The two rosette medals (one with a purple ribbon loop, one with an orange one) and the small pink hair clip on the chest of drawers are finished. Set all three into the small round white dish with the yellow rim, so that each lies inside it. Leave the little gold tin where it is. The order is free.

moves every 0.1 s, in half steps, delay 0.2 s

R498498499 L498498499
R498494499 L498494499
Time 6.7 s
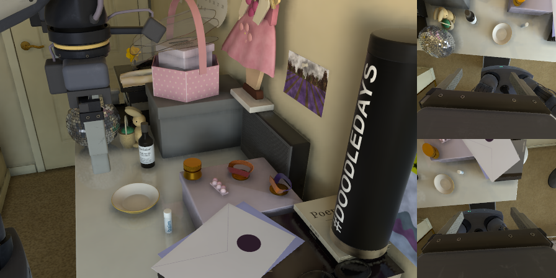C529 R460564357499600500530500405110e408529303 L426559427500600500531500405110e355533434

R496482498e500482500 L496482498e500482500
R496466498e499464497 L496464498e498464499
R496450498e500454500 L496450498e500454500
R498446499e501456503 L498446499e504456500
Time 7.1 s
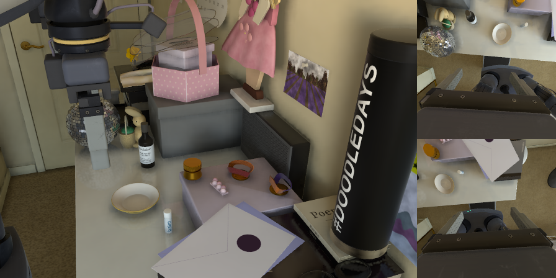C529 R460560357499600500530500405110e408525303 L426555427500600500531500405110e356529434

R498450499e501456503 L498450499e503456499
R498452499e500456500 L498452499e500456500
R496452498e500454500 L497454496e500454500
R496456498e500456500 L496456498e500456500
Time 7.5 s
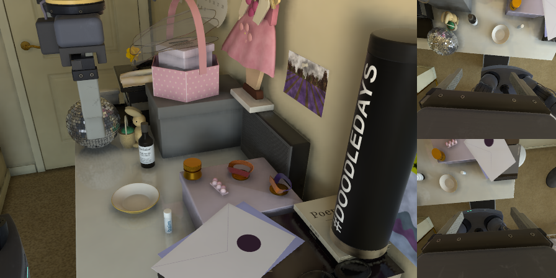C529 R460550357499600500530500405110e409516303 L426544427500600500531500405110e356520434

R498464499e499456497 L498462499e496456500
R498478499e498468495 L498478499e494468499
hold
hold
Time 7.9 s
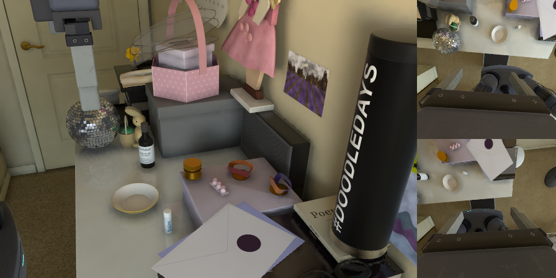C529 R460543357499600500530500405110e409509303 L426537427500600500531500405110e356513434

hold
hold
R498500499500500500490 L496498500
R505510507500504500500 L490498511
R515524519500510500481 L482500526
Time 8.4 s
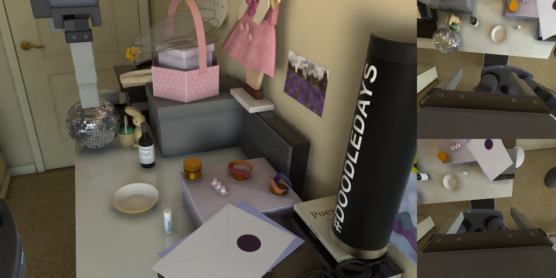C529 R460542357499600500530500405110e409507303 L426537427500600500531500405110e355511434

R528542533500520500500 L470500543
R536554544500528500482 L463498557e464500483
R538558547501534498500 L457498565e463498476
R541558547501538498490 L452498570e467498473
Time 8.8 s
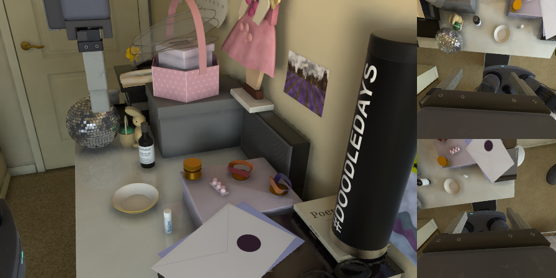C529 R464547361499600500523500403091e410507307 L423537432500600500531500405110e352511434

R540556544501538498500 L451498567
R538552540500538500491 L456498563
R535548537501538498500 L462498555
R535548537501538498490 L467498550
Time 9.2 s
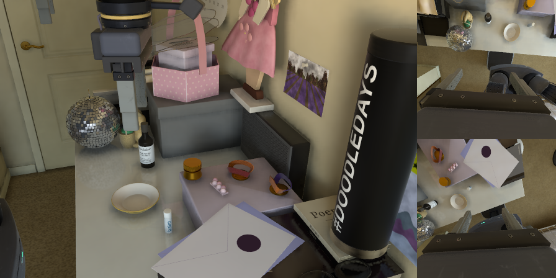C529 R473560371499600500497500400071e414508319 L414537447500600499531499405110e345511429

R533544536501536498500 L474498536
R535546537502538501490 L480498525
R535544537503538499500 L490498511
R533546536501538498492 L495498502
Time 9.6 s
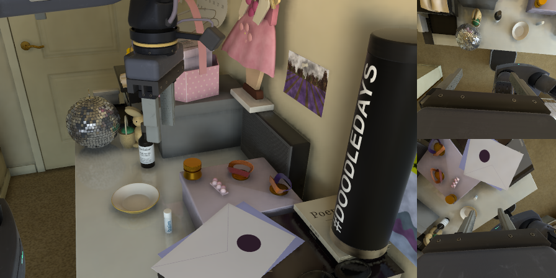C529 R480570379500600500470500405052e419511330 L407537457500600499531499405110e343511427

R533548536501538498500
R533550536500538500500
R537550537500536500500
R538552540500536500500
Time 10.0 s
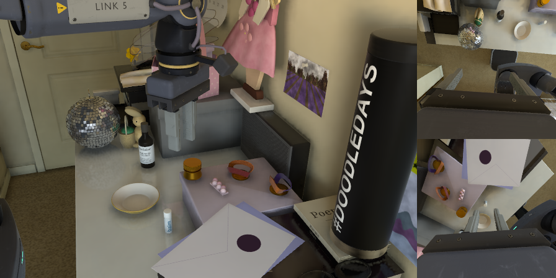C529 R489582388500600500442500418034e426518343 L406537459500600500531500405110e343511427

R538556543501536498500
R538562543501536498500
R534558538503530499500
R530552534503522499500
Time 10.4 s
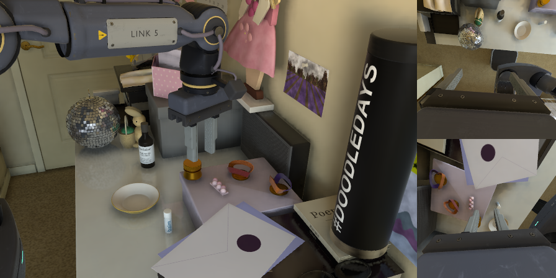C529 R496592396500600500425500434034e432525351 L406537459500600500531500405110e343511427

R522540523501514498500
R512528515
R507518508
R504510505
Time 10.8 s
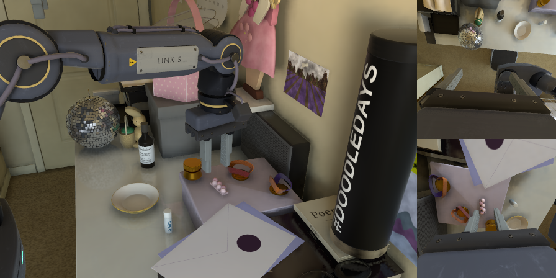C529 R502603404500600500415500448034e438535359 L406537459500600500531500405110e343511427

R502504501
hold
hold
hold
